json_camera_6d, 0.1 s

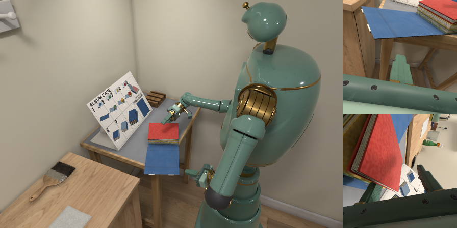R -43 60 1293, -66 70 -29, 1 -37 -93, 70. L 83 297 1153, -82 -4 57, 51 -50 70, 0. Base. Camera 1733, 1 -81 -59
{"right": {"position": [-0.043, 0.060, 1.293], "rotation": [0.754, 0.613, -0.238, 0.009, -0.371, -0.929], "gripper": 0.070}, "left": {"position": [0.083, 0.297, 1.153], "rotation": [-0.259, -0.863, -0.435, 0.510, -0.504, 0.697], "gripper": 0.000}, "base": [0.000, 0.000, 0.000]}

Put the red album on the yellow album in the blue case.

{"right": {"position": [-0.043, 0.057, 1.298], "rotation": [0.751, 0.618, -0.232, 0.015, -0.368, -0.930], "gripper": 0.086}, "left": {"position": [0.083, 0.297, 1.153], "rotation": [-0.259, -0.863, -0.435, 0.510, -0.504, 0.697], "gripper": 0.000}, "base": [0.000, 0.000, 0.000]}
